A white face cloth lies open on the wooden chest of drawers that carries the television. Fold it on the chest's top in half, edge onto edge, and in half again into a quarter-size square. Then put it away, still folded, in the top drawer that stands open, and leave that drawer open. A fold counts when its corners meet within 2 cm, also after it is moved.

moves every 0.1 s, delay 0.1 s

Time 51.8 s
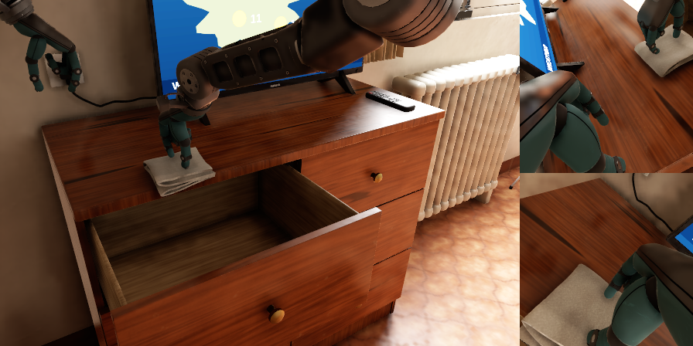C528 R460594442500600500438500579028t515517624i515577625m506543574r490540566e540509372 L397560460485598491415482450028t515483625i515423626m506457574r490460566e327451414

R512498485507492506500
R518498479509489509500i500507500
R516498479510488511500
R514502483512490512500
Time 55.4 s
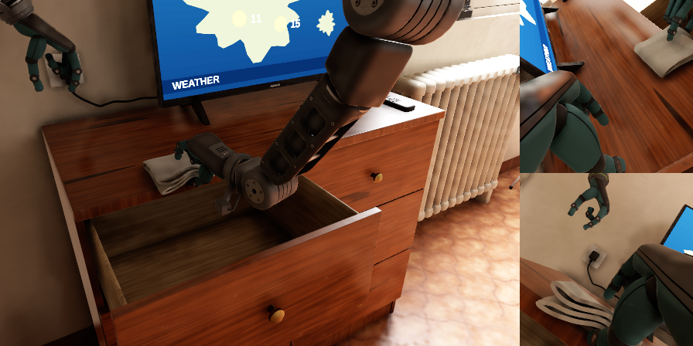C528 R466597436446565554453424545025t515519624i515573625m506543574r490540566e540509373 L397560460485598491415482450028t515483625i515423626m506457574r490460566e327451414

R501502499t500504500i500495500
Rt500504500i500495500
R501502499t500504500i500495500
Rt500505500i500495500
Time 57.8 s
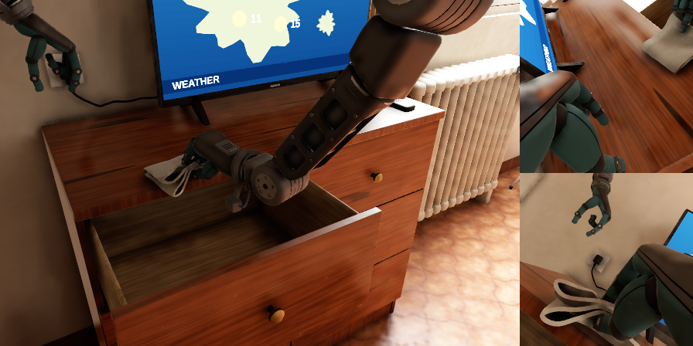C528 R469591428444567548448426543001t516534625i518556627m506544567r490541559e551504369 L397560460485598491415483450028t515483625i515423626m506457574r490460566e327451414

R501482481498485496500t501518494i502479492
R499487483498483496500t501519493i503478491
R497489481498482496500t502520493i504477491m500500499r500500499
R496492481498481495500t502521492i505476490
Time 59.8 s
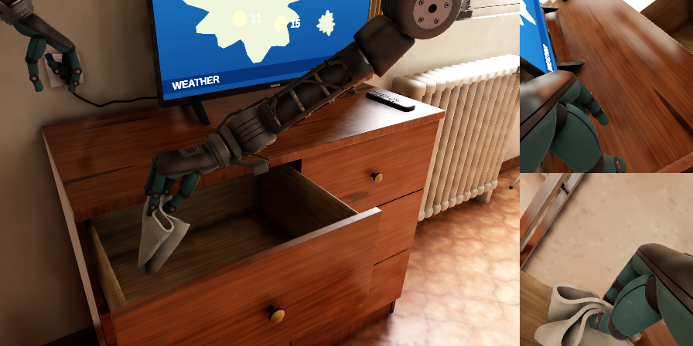C528 R457603404452585476424447462000t518534625i516554626m506544563r490543556e565518431 L397560460485598491415482450028t515483625i515423626m506457574r490460566e327451414

hold
hold
hold
hold
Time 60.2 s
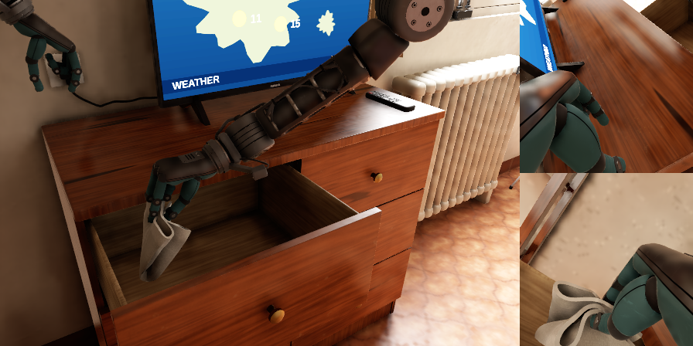C528 R457604404453585476424447461000t518534625i516554626m506544563r490543556e564519431 L397560460485598491415482450028t515483625i515423626m506457574r490460566e327451414

hold
hold
hold
hold
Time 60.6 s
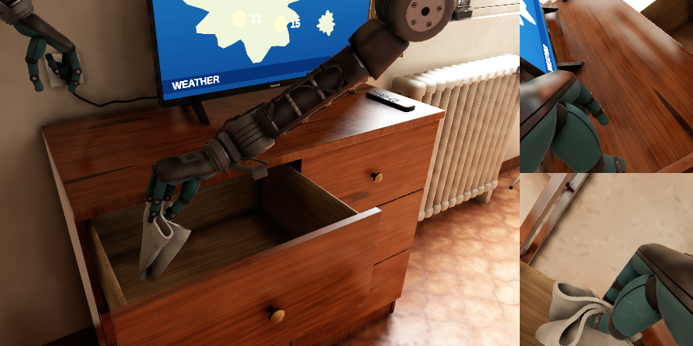C528 R457604404453585476424447461000t518534625i516554626m506544563r490543556e564519431 L397560460485598491415482450028t515483625i515423626m506457574r490460566e327451414

hold
hold
hold
hold
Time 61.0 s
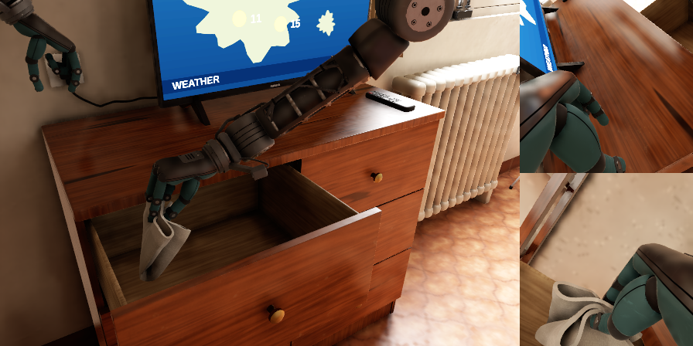C528 R457604404453585476424447461000t518534625i516554626m506544563r490543556e564519431 L397560460485598491415482450028t515483625i515423626m506457574r490460566e327451414

hold
hold
hold
R500502500 L500502500
R500508500e500508496 L500508500e500507500
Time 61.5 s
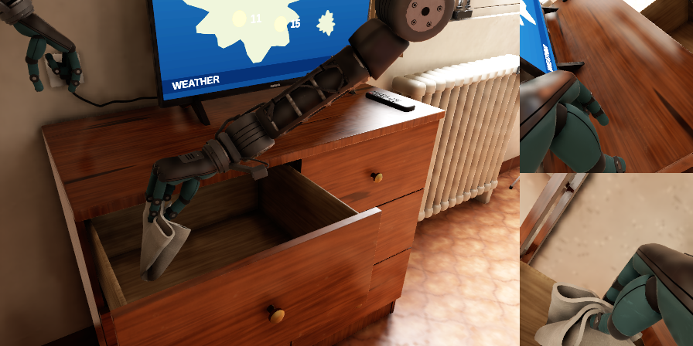C528 R457605404453585476424447461000t518534625i516554626m506544563r490543556e564519431 L397560460485598491415482450028t515483625i515423626m506457574r490460566e327451414

R500515500e501516496 L500515500e500515500
R500522499e500522498 L500522500e500522500
R500527500e497523498 L500526500e500525501
R499525500e498523498 L500525500e500524501
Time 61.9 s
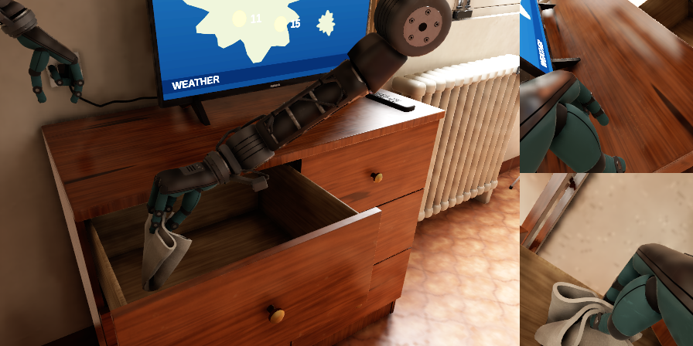C528 R457613404453585476425447461000t518534625i516554626m506544563r490543556e563527429 L397569460485598491415482450028t515483625i515423626m506457574r490460566e327459414

R500523500e500522499 L500523500e500523500
R501522500e500522500 L500523500e500522500
R501522500e500521501 L500522499e500522500
R500520500e501521501 L500519501e500520500
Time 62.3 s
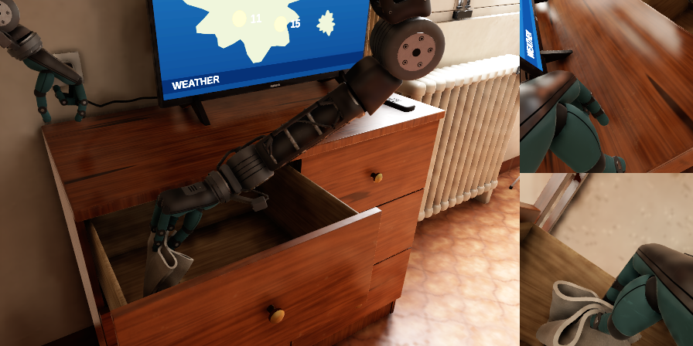C528 R457623404453585476424447461000t518534625i516554626m506544563r490543556e563536429 L397579460485598491416483449028t515483625i515423626m506457574r490460566e327469414

R499521501e501521501 L500520500e500521500
R500522501e500522501 L500522500e500522500
R500520500e501521501 L500521499e500521499
R500515499e504519503 L500516500e500517498
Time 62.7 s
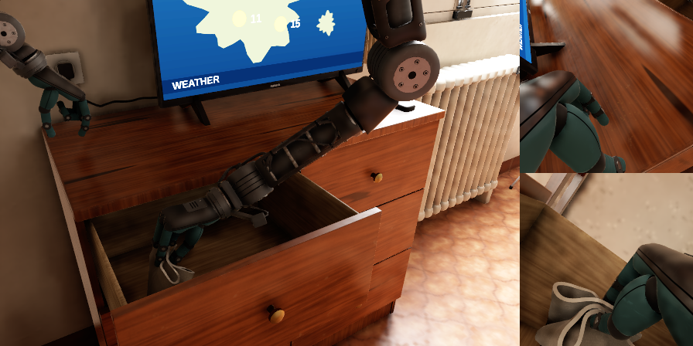C528 R457632404453585476424447461000t518534625i516554626m506544563r490543556e563545429 L397587460485598491415482449028t515483625i515423626m506457574r490460566e327478414

R500508500e504512503 L500508500
Re502504502
hold
hold
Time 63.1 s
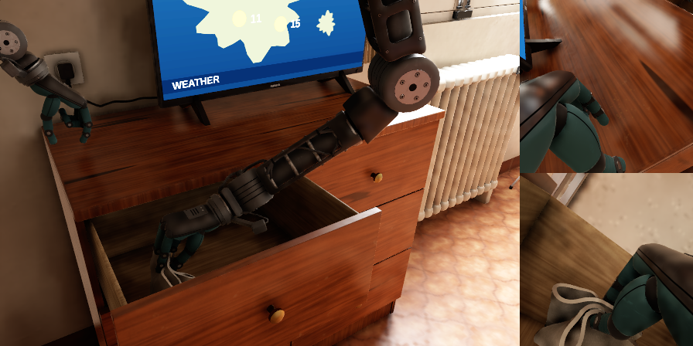C528 R457634404453585476424447461000t518534625i516554626m506544563r490543556e564548430 L397589460485598491415482450028t515483625i515423626m506457574r490460566e327480414

hold
hold
hold
R501509500
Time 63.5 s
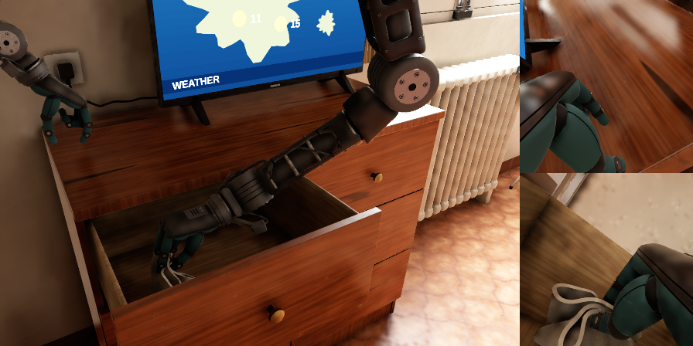C528 R457634404453585476424447461000t518534625i516554626m506544563r490543556e564548430 L397589460485598491415482450028t515483625i515423626m506457574r490460566e327480414

R502519501
R505526503
R508527505 L500500500
R513526507
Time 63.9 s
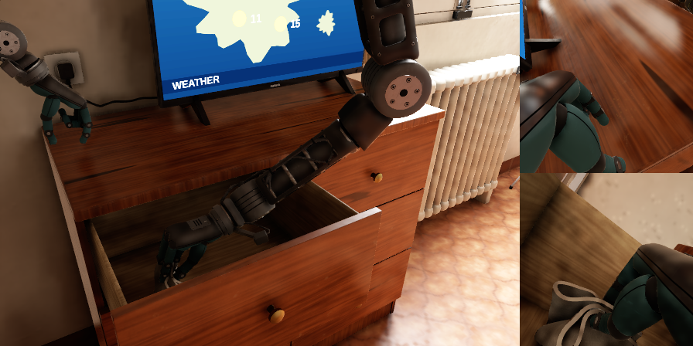C528 R459643405453585476425447462000t518534625i516554626m506544563r490543556e559550427 L397589460485598491416482450028t515483625i515423626m506457574r490460566e327480414

R516524509
R518523510
R518523510
R517522509
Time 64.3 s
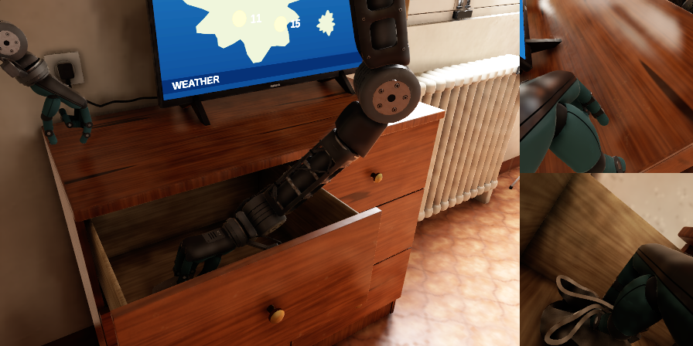C528 R466652409452585476425447462000t518534625i516554626m506544563r490543556e555552425 L397589460485598491415482450028t515483625i515423626m506457574r490460566e327480414

R516521508
R512517507
R509512506
R505506504
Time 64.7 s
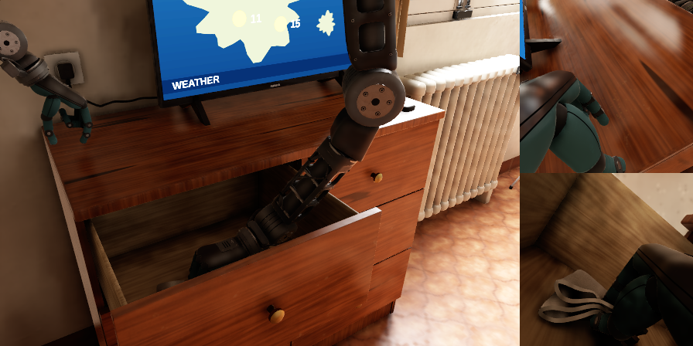C528 R471659412452585476425447462001t518534625i516554626m506544563r490543556e550553426 L397589460485598491415482450028t515483625i515423626m506457574r490460566e327480414

hold
R500501500
hold
Ri505474488m500501500
R501500500t499516494i503485494m500500502r500499502
R501499500t497498499i500508500m500499507r500498506
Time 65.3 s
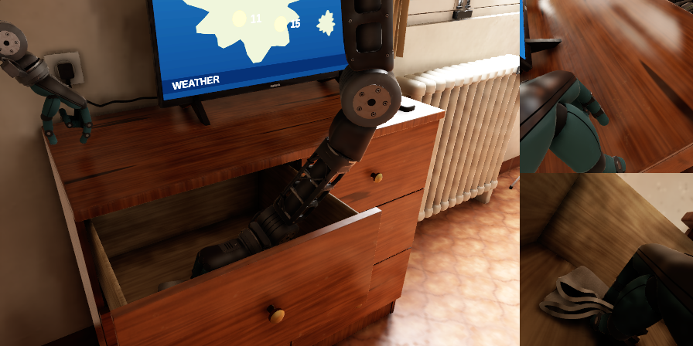C528 R472660412453585476425447462001t518534625i516554626m506545563r490543557e549553426 L397589460485598491415482450028t515483625i515423626m506457574r490460566e327480414

R501498500t497485500i499521500m500500508r500497507
R500498500t496483500i497522499m500500506r500499506
R500498500t497484500i498518498r500500505
R501498501t499494500i499506499m500500502r500500503
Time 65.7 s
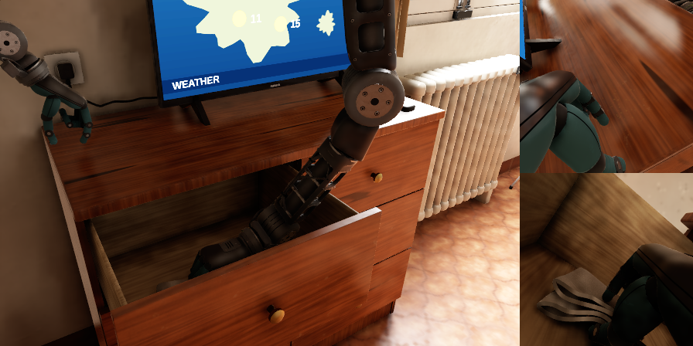C528 R472659412453585476425447462027t515519625i515577626m506544571r490540565e551553426 L397589460485598491415482450028t515483625i515423626m506457574r490460566e327480414

Ri500500499m500499503
R503498501i500498500
R504497502
R507495503
